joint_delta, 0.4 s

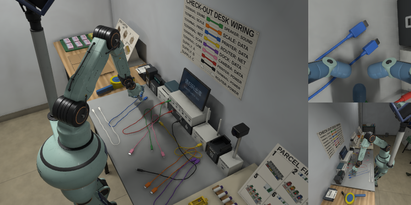R joints -36 46 113 37 -13 32, 470 317 53, 45 20 -87, 76 -60 25, 24, tips 0 -20 133, 17 10 132, -18 10 132. Torso joints 322. Base. Camera -78 -919 1112, 36 68 -63, 88 -47 0

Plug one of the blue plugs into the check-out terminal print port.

R502514489474496523499i501500500m501500500
